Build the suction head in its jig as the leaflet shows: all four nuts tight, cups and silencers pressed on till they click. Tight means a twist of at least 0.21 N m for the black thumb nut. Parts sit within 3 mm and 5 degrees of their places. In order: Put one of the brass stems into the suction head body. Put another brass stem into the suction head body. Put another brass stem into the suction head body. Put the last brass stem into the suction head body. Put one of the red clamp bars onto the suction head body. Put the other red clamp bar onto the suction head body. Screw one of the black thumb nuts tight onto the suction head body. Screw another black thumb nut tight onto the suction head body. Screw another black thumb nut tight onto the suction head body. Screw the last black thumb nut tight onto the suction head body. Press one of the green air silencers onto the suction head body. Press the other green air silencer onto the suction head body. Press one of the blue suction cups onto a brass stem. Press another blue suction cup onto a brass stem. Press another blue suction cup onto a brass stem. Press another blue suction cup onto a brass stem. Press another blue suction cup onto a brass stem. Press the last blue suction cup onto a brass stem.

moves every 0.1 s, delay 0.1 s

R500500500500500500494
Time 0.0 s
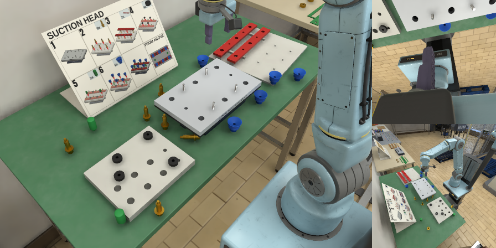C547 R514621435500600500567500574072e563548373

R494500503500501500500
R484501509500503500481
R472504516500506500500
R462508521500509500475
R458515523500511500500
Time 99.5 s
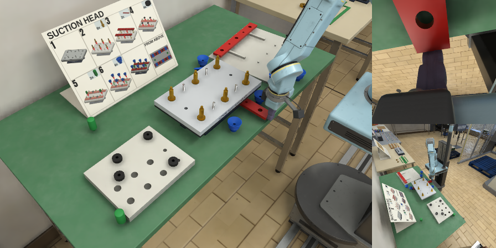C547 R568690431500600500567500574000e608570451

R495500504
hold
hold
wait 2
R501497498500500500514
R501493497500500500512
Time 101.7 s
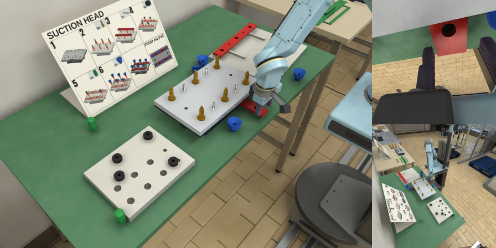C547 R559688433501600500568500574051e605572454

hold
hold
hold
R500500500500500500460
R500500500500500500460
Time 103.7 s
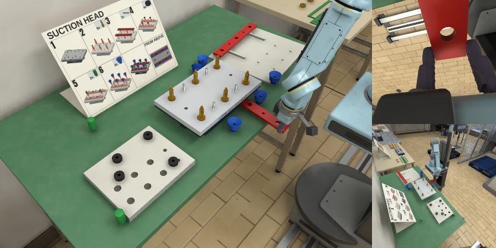C547 R576692417495600505568500573037e611569436

R517506483501500501500
R514505487501499501500
R511505491501499501500
R507503493501500500514
R503501497500500500510
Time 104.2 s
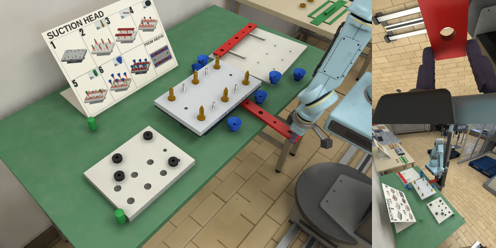C547 R584695409493599507568500574037e616569424

R501500499500500500500
hold
R499496500
R498489499
R493481504
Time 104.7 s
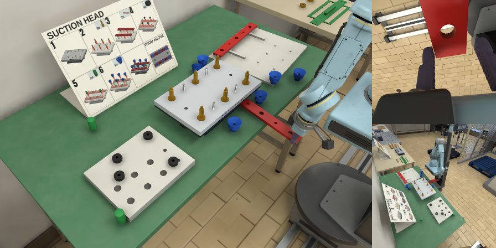C547 R584694409493599507568499573048e616569423

R484476514
R474481525500500500505
R466490532
R462498535
R461500537e481510531
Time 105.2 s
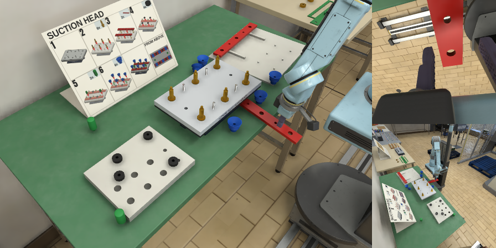C547 R571685420493599507568499573053e616565435

R468503531
R479509521
R490509509500500501500
R496505503500500501503
hold
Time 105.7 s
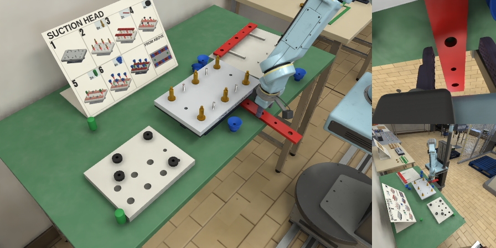C547 R559688432493599507568500574053e608571446

R501500499500500500497
hold
R500500500
hold
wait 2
R500504501
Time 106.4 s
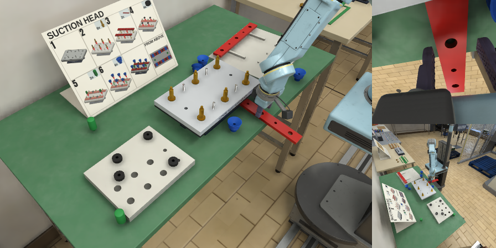C547 R559688432492599507568500574050e608571445

R500508502500500500497
R500510502
R500508501
R500505501
hold
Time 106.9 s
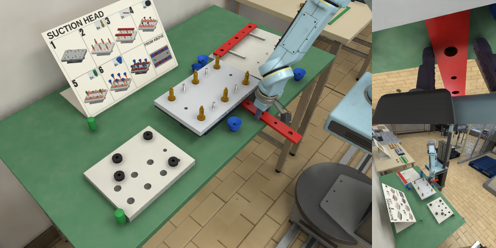C547 R559692432493599507568500574047e605573445

hold
R500500500499500500460
R500500500499500500460
R500500500500500500460
R500500500500500500462
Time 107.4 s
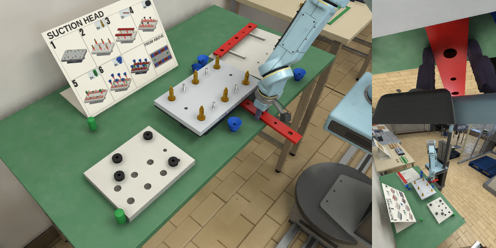C547 R559693433493600506568500574038e605573446

hold
hold
R501499499
R505497495
R511495489
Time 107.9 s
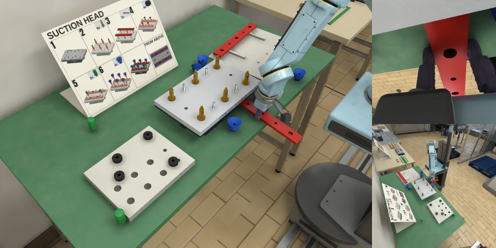C547 R559693432492600506568500573038e605573445

R518496483
R523497478
R525497476
R525497476
R524495477
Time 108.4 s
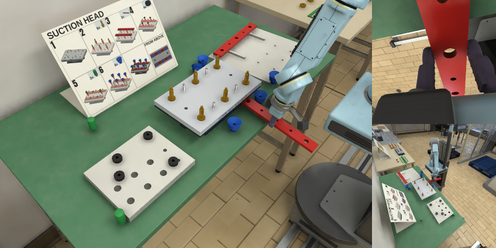C547 R570691422492600506568501573038e611569438

R522489479501498499500
R514473487501492499500
R506457495500486498500
R501448500500484498500
R500446500501484498500
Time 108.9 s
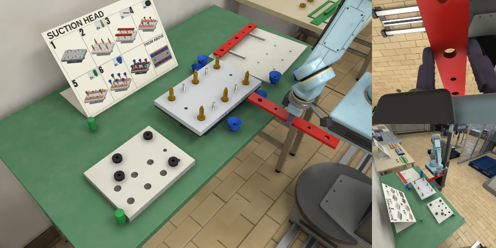C547 R578677415493600506557499582038e621561436

R500446500501484498500
R500446500500484498500
R500447500500484498500
R500446500500484499500
R499447500500484499500
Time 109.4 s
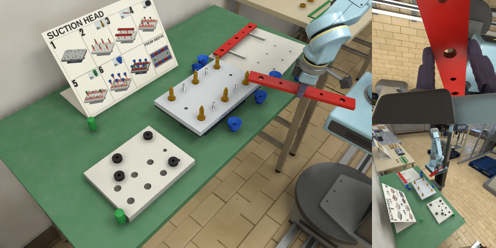C547 R578651414495600505532497595038e638551446

R496448501500484498500
R487456505500483498500
R476466510500482498500
R463481515500482499500
R455492518500483499500
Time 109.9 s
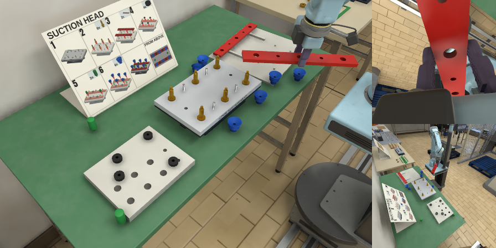C547 R571625417497600503497497600038e644549450

R451498521500484499500
R450499521500484499500
R451500520500484499500
R453504519500484500500
R461514517499483500500
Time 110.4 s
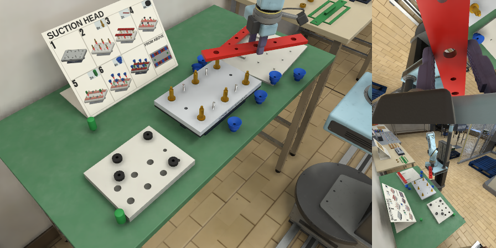C547 R544624428499600502465497594038e623558454

R471526513499482499500e470523512
R483539507500483499500
R493548502500484500500
R500552499499484500500
R501550499499485500500
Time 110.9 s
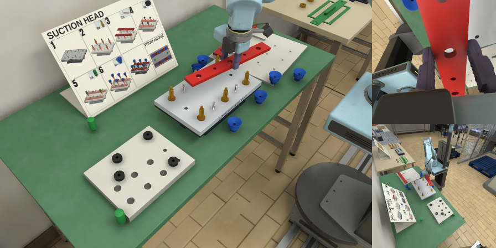C547 R533643433500600501437499578038e608570459

R501542499500488500500
R501530499500493500500
R501515500500497500500
hold
hold
